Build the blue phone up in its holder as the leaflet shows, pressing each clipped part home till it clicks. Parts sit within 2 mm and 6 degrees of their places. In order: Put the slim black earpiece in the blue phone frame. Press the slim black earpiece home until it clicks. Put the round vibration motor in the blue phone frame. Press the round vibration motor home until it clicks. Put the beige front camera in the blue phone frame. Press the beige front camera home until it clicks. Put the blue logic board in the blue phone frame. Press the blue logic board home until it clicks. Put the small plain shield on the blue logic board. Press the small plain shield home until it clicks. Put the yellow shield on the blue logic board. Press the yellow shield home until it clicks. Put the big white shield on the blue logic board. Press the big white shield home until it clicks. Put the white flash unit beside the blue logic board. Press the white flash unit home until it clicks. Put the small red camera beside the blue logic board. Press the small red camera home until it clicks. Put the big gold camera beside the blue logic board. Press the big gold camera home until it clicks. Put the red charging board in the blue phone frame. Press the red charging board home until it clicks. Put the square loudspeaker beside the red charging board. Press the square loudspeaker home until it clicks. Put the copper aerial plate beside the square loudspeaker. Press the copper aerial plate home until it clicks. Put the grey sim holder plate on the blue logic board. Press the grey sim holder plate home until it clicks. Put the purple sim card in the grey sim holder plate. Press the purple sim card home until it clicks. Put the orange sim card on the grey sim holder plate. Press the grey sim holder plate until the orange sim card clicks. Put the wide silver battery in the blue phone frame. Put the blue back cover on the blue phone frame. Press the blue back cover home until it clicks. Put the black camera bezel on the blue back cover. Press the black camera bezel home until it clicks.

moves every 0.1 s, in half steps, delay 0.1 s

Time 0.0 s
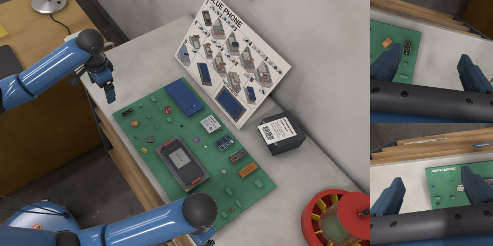C559 R515735301500600500437500578094e440699281 L439735418500600500437500578094e373696378

hold
B501500500
B505501500
L500500500 B510502500
B514504500
B518505500
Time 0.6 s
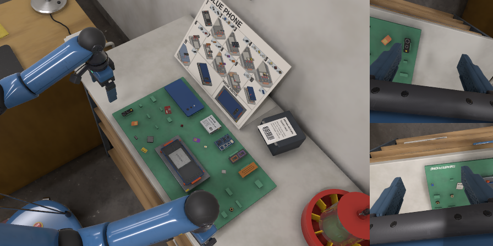C559 R516735303500600500437500578094e442699283 L441735420500600500437500578094e374696380

B523505500
B526506500
B528507500
B531507500
B532507500
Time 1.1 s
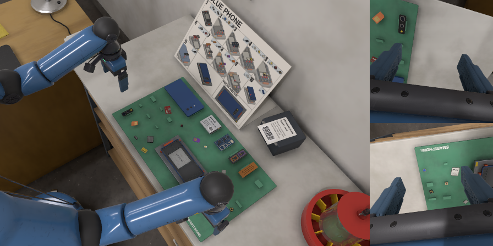C559 R525736315500600500437500578094e450699294 L450735432500600500437500578094e382696391

B532507500
B533507500
B533508500
B531508500
R498498500 B528507500
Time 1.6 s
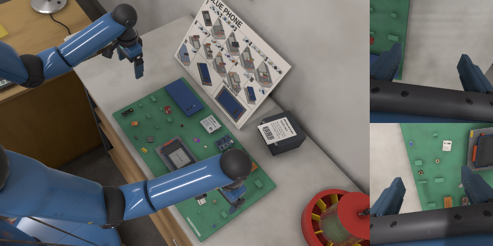C559 R537736330500600500437500578094e461699309 L462736447500600500437500578094e394696405

B525506500
B522505500
B519504500
B515503500
B510502500
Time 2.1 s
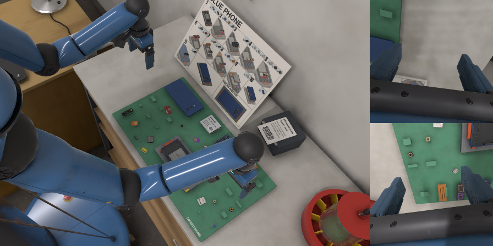C559 R545736341500600500437500578094e471699321 L470736458500600500437500578094e403696418

B505501501
hold
hold
hold
hold
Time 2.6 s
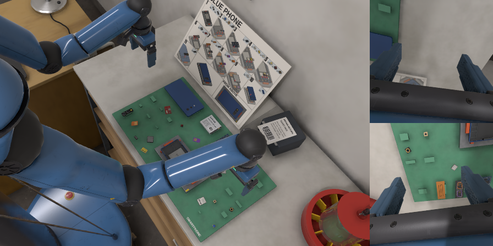C559 R546735342500600500437500578094e472699322 L470735458500600500437500577094e404696419

hold
hold
R488504507500500500460 L480500506
R472508516500500500460 L455498510
R450512527500498500460 L430498516
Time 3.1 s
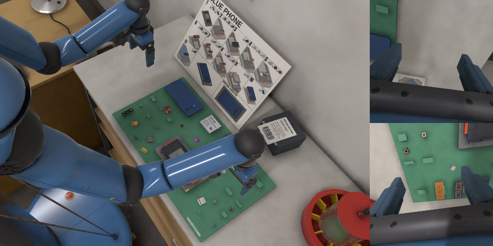C559 R544736343500600500437500578094e471699322 L468736460500600500437500577094e403696418

R435516538 L417498521
R425522546500500500460 L426500519
R420526551500500500460 L449502515502500499500
R418528552500498500462 L475500509
R418526550 L493500503
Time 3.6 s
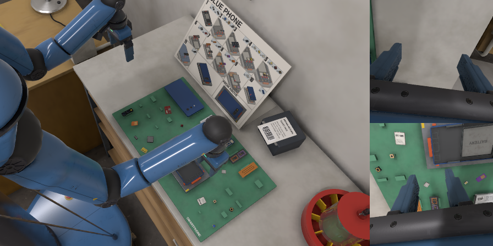C559 R522743357501600499436501577031e454705322 L450735464501600501437500578094e390702416

R420526551501498502500
R418526550
R416524552
R418522552500498500500
R418520550
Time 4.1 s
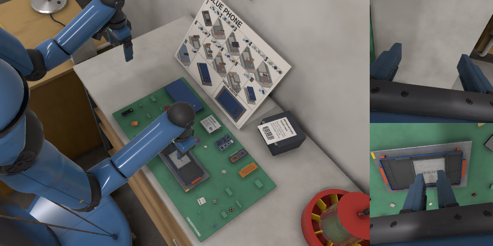C559 R500750371500600499435501576021e442707319 L450735464501600501437500578094e390702416

R418518550
R418518552502498500500
R418518550
R425518548
R435518542501498502500
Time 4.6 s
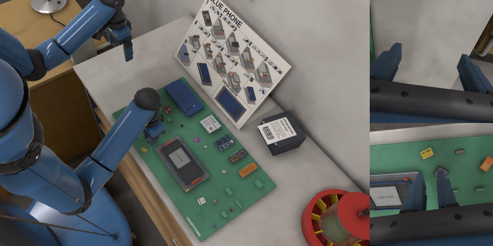C559 R477755385501600499434501575021e437708318 L450735464501600501437500577094e390702416

R451522534
R468526523
R483518510
R495506503
R500500500500500500500
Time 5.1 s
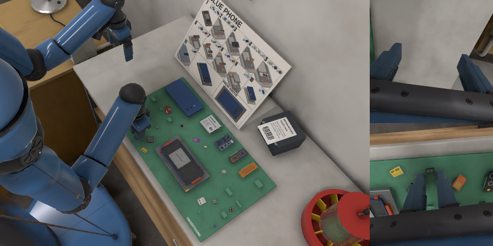C559 R469760391500600500433500574021e436708318 L450735465501600501437500577094e390702416

hold
R500500500
R500510500
R500518500
R500516500
R500510500
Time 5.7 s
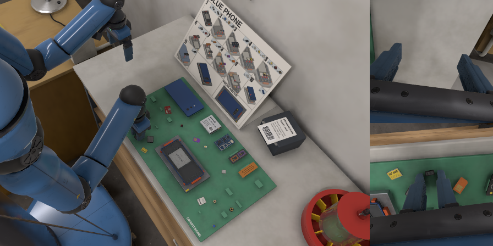C559 R469762391500600500433500574021e436708318 L450735464501600501437500577094e390702416

R500506500
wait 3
R500502500500500500494
hold
hold
R500502500500500500504
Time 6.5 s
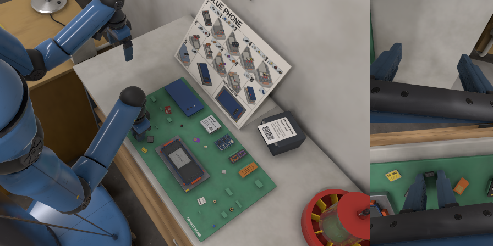C559 R469763391500600500433500574021e436708318 L450735464501600501437500577094e390702416

hold
hold
hold
hold
R500502500500500500496
hold
R500502500500500500496
R500502500500500500505
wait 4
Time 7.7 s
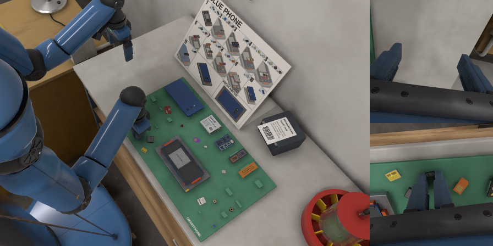C559 R469763391500600500433500574014e436708318 L450735464501600501437500577094e390702416

R500494500
R502486499500498500500
R513478491500490500500
R525474479500478500500
R543474465500462500500
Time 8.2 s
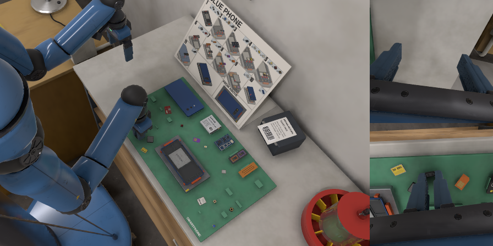C559 R472759389500600500427500568014e436708318 L450736465501600501437500577094e390702416

R560474455498448500500
R573482445498438500500
R578492438500432500500
R581498437500430498500
R583500437499428498500
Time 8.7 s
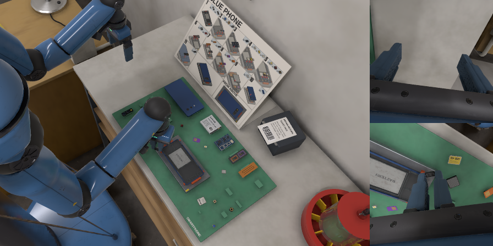C559 R490755375499600501402499522014e437708316 L450735464501600501437500577094e390702416

R582500439499428498500
R580498439499430498500
R575500444499436498500
R565502450498442500500
R550504463500456500500
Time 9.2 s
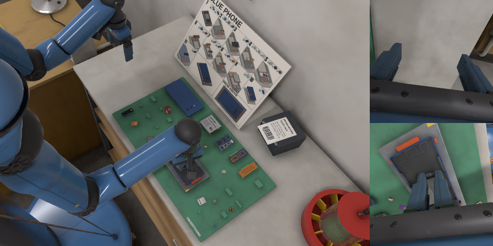C559 R513755357499600500411500454014e444707318 L450735464501600501437500577094e390702416

R533508475500472498500
R517506488499486498500
hold
hold
hold
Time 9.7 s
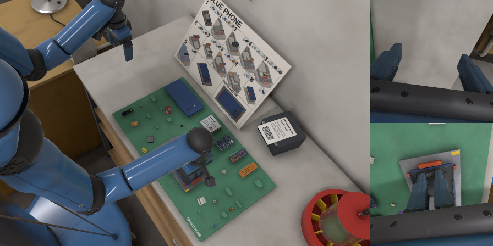C559 R517757354500600500418500442014e446707318 L450735464501600501437500577094e390702416

R499504498
R499508498
hold
R500504500
hold
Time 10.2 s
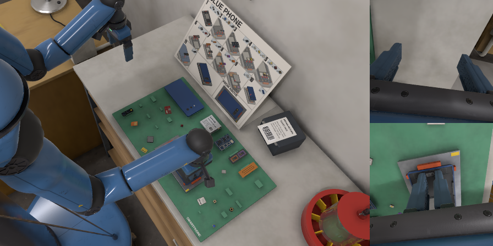C559 R517758354500600500418500442014e446707318 L450735464501600501437500577094e390702416

hold
hold
R500500500500498500514
R500500500500498500504
hold
hold
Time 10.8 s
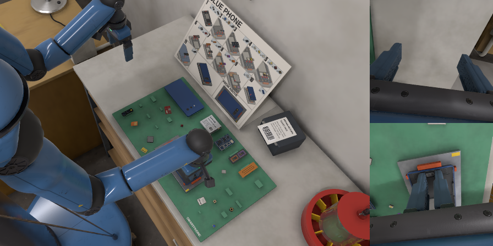C559 R517758354500600500419500442028e446707318 L450735464501600501437500577094e390702416

R500496500
R498492500
R498492500
R500494500
hold
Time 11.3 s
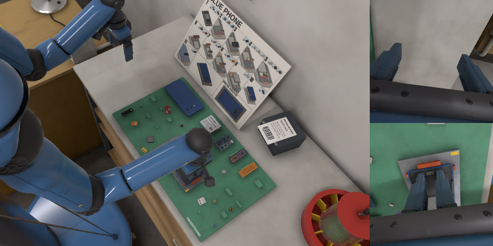C559 R517757354500600500419500442018e446707318 L450735464501600501437500577094e390702416

hold
hold
R500500500500500500482
hold
hold
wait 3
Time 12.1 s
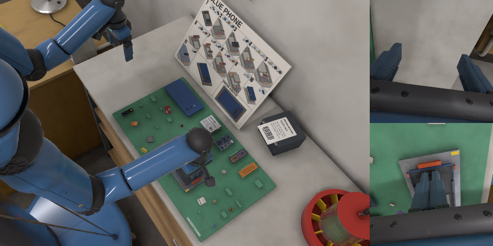C559 R517757354500600500419500442000e446707318 L450735464501600501437500577094e390702416

R500500498
hold
R502502499
R502504500
R500508500
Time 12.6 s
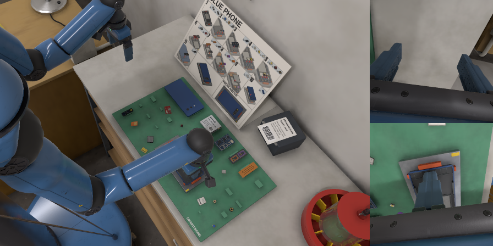C559 R517757353500600500419500442000e446707318 L450735464501600501437500577094e390702416

R498510500
R498510500
hold
hold
hold
